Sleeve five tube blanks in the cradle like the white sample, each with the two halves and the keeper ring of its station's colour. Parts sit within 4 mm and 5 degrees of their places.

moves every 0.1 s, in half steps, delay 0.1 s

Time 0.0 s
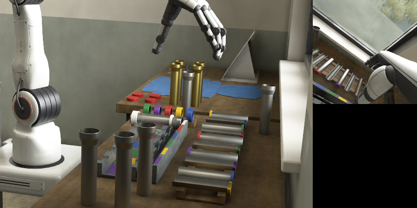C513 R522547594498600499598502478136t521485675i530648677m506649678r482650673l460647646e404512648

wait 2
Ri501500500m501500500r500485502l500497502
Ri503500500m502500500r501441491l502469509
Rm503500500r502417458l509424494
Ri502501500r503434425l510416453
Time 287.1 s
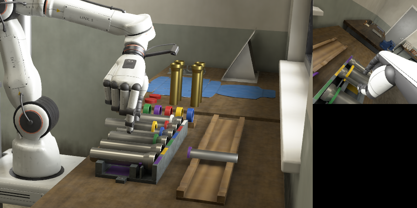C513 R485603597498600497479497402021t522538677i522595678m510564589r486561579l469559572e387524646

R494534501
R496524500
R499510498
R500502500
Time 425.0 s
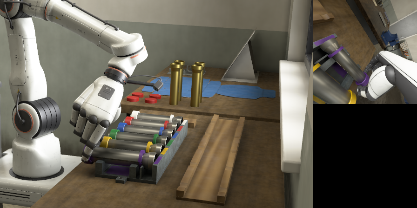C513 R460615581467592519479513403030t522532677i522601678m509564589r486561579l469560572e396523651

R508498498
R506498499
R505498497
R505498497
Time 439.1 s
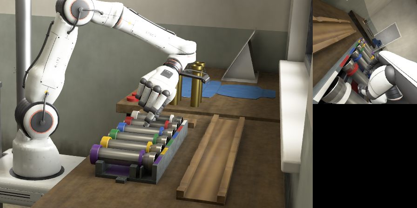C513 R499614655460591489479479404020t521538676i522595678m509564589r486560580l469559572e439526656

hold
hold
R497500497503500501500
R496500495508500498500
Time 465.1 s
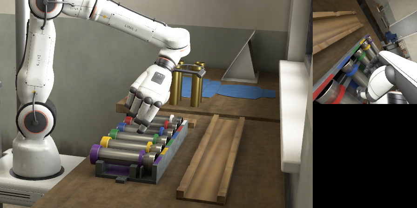C513 R494614634467593517478510403033t521528676i521604678m509562605r486558594l470555585e420521644

hold
hold
hold
hold
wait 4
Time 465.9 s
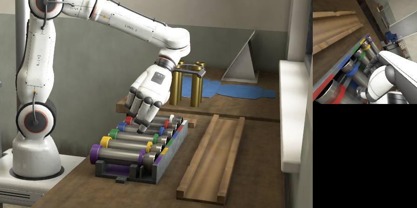C513 R494614634467593517478510403033t521528676i521604678m509562605r486558594l470555585e420521644

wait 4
R498498501498500501500
R498498501496500500500
R498500501492500502500
R499500503488500503500
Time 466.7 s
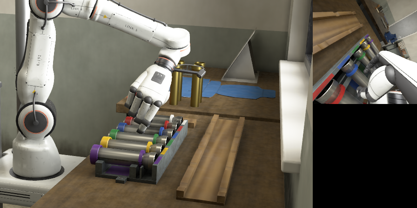C513 R494614634467593515478508403033t521528676i521604678m509562605r486558594l470555585e420521644

R500500504484498503500
R498502505482498504500
R499502507483500506500
R501502506485500505500
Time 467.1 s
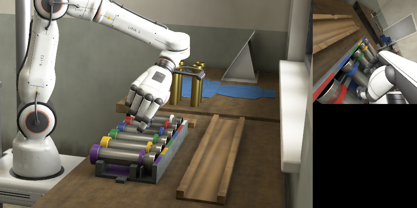C513 R494614635465594503479495402033t521528676i521604678m509562605r486558594l470555585e425522646

R500500504491500504500
R498502501495500503500
R497502499496500502500
R497500499
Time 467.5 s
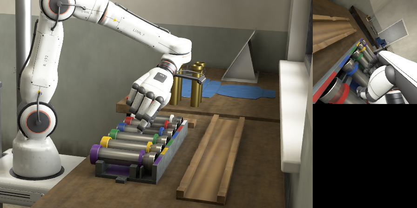C513 R494614636463593496479487403033t521528676i521604678m509562605r486558594l470555585e427522647

hold
hold
Rt500501500i500499500
Rt500505500i500496500
hold
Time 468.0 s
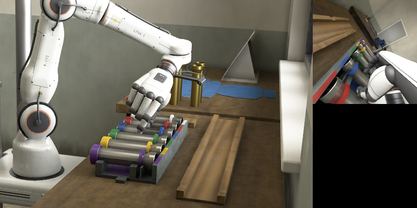C513 R494614636462592496479487403031t521530676i521603678m509562605r486558594l470555585e428522647

Rt500504500i500496500
Rt500503500i500496500
Rt500503500i500496500
Rt500503500i500496500
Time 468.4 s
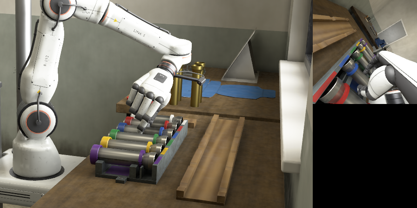C513 R494614636462592496479487403024t521535676i522598678m509562605r486558594l470555585e428522647

Rt500503500i500495500
Rt500499500i500495500
Rt500501500i500499500
Rt500506499i500494499m500500498r500500498l501500498
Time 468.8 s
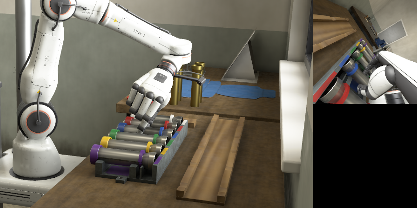C513 R494614636462592496479487403022t521535677i522596678m509562605r486558594l470555585e428522647

Rt501512498i501489497m500499495r500500496l501500496
Rt501514497i502486496r500500496
Rm500500495r499500496l501501496
Rt501515497i502485497m500500495r499500496l501501496
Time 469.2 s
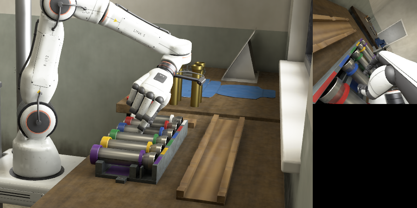C513 R494614636462592496479487403019t522537676i522594678m509561600r486557589l470556580e428522647

Rm500500496r500500496
Rm500500496r500501496l500501497
Ri502485496m500500496r500501496l500501497
Rm500500496r500501496l500501497
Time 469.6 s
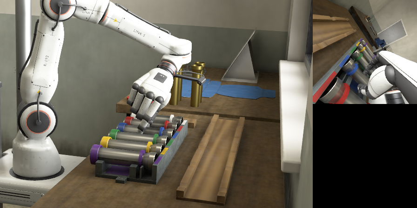C513 R494614636462592496479487403019t521538677i522594678m509561594r486558584l470557576e428522647

R499500498502500499500m500501496r500501496l500501497
R498500496508500498500
R497498495514500496500m500502498r499502498l500501498
R497498493515500495500
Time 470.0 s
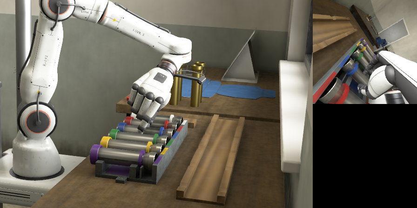C513 R494614635463593501479493403020t521538677i522594678m509563590r486559580l469559573e426522646

R497498495514500496500
R500498496514500496500
R497498495514500496500
R497498495514500496500
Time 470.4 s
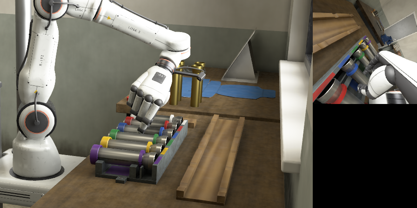C513 R494614635466593511478504402020t521537677i522594678m509564589r486560580l469559572e422521645

R498498496514500496500
R497498495514500496500
R500498496510500498500
R499498498505500497500
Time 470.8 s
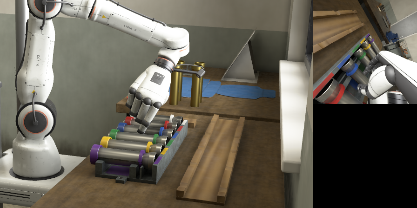C513 R494614635468592520478514403020t522538677i522594678m509564589r486560580l469559572e419521644

hold
hold
hold
hold
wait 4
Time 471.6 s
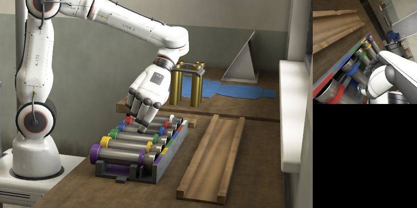C513 R494614635468593521479514403020t522538677i522594678m509564589r486560580l469559572e418521644

R498500501498500501500t501512497i501489497r500501499
R498500501495500503500t501510498i501491498
R499498503492500502500t501509498i501492498
R499498503492500502500t501507498i501493498
R498500501494500501500t500506499i500494499r500501500
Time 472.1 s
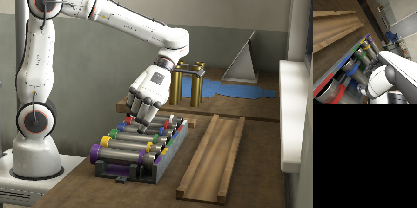C513 R494614635467593516479509403020t522538677i522594678m509564589r486561579l469559572e420521644

R500500500496500502500r500500501l500500501
Rt500506499m500500501
Rt501505499i501494499m500500502r500500501l501500502
Rr500500501
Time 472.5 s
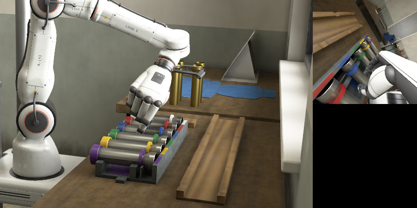C513 R494614635466593514479507403020t521537677i521595678m509564590r486561580l469559573e420521644

Ri501495499m500500502r500499502l501499502
hold
Rt500504499i500496499m500499502r500499501
Rt500503499m500499503r500499502l501499502
Ri500497499m500499504r500499503l501499503
Rm500500504
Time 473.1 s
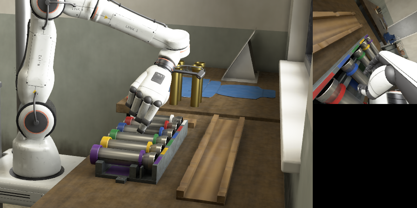C513 R494614635466593514479507403020t521537676i521595678m509562594r486559584l470557576e420521644

Rt500502500m500500503r500500502l500500502
Ri500497500m499500503r500500502l500500502
R499498498r500499502
Rm500500502r500499502l501499502
Rt500502500i500498500
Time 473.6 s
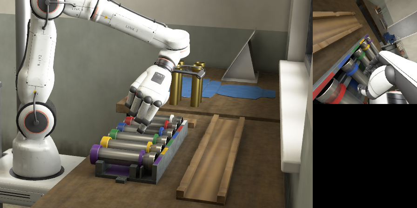C513 R494614635466593514479507403021t521537677i521595679m509561599r486558588l470556580e420521644

Rt500501500i500499500m500501500r500501500l500500499
Rt500499500i500501500m500500499r500501499
Ri500501500
Rt500498500i500502500r500500499
Rt500497500i500503500
Rt500494500i500506500m500500501r500500501l500500501
Ri500507500m500500503r500500503l500500502
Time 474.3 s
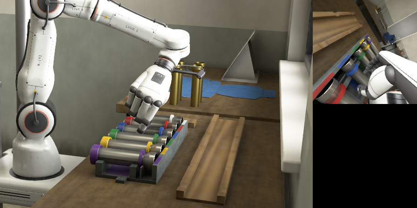C513 R494614635466593514478507403026t521533677i521599679m509562598r486558587l469556579e421521644

Rm500499504r500498504l500500502
Rm499500503r500499504l500500502
Ri500500499m499501504l500500502
Rm500500503r499500502l501500502
